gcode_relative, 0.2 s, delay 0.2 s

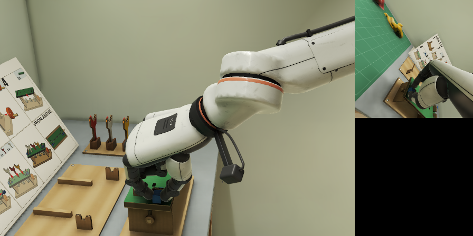R 507 85 125, 10 -35 -93, 99 15 5, 0, tips 22 57 175, 23 88 178, 9 64 89, -15 61 79, -31 59 72. Base. Camera 301 630 534, 27 -87 -41, -96 -29 -1

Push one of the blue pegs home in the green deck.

G91 G1 X0.0 Y0.5 Z-0.2
M100 (thumb) -1.1 -2.9 1.3
M100 (index) 0.1 2.6 0.9
